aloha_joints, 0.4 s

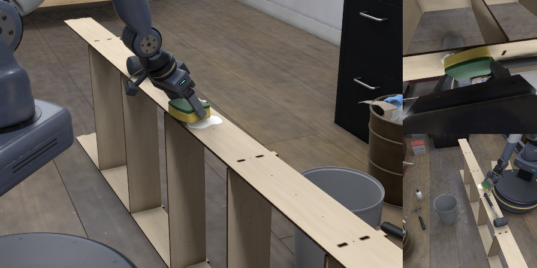R joints 21 56 106 19 -15 -11, 498 -189 527, 46 -27 -84, 49 87 -1, 81. Torso joints 261. Camera -762 -752 1078, 84 36 -41, 38 -92 -1
[0.367, 0.975, 1.857, 0.335, -0.266, -0.200, 0.74, 0.261]

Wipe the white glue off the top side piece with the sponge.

[0.386, 1.014, 1.855, 0.239, -0.299, -0.125, 0.73, 0.261]
